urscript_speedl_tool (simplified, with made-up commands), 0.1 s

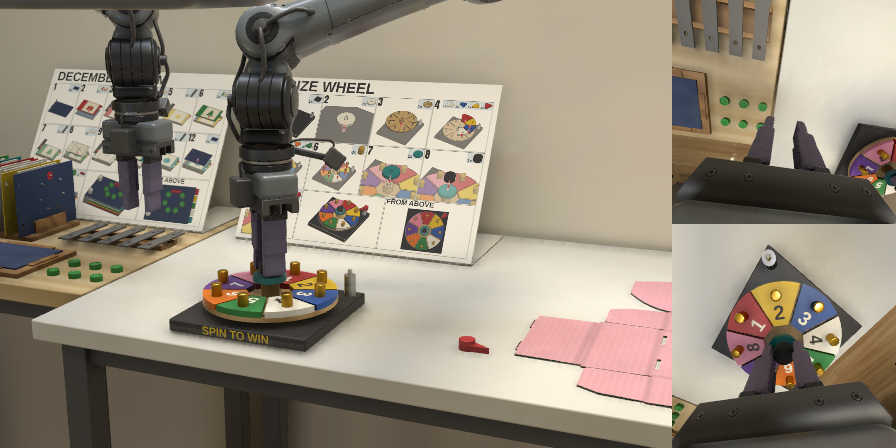R -88 344 1164, 0 100 0, 40 0 -92, 27. L -293 310 1371, 0 100 0, 91 0 -41, 29. Base. Camera 421, 0 24 97, 100 1 0

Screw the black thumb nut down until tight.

right: speedl(in_tool([-0.002, -0.002, 0.002, 0.01, -0.01, 2.25]), a=5)
right: rq_move(255)
left: speedl(in_tool([0.000, 0.000, 0.000, 0.00, 0.00, 0.00]), a=5)
left: rq_move(177)
set_base([0.000, 0.000, 0.00])
